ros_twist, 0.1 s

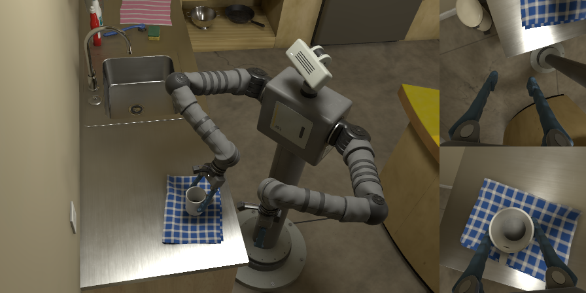R 538 -118 72, 48 -16 -86, -30 -95 1, 78. L 533 190 166, 0 1 -100, -90 -43 0, 71. Camera 1343 523 1567, -55 -38 -75, -64 76 8

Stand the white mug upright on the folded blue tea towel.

right_twist: {linear: {x: 0.001, y: 0.003, z: -0.028}, angular: {x: 0.00, y: 0.00, z: 0.00}}
right_gripper: {position: 0.060}
left_twist: {linear: {x: 0.000, y: 0.000, z: 0.000}, angular: {x: 0.00, y: 0.00, z: 0.00}}
left_gripper: {position: 0.071}
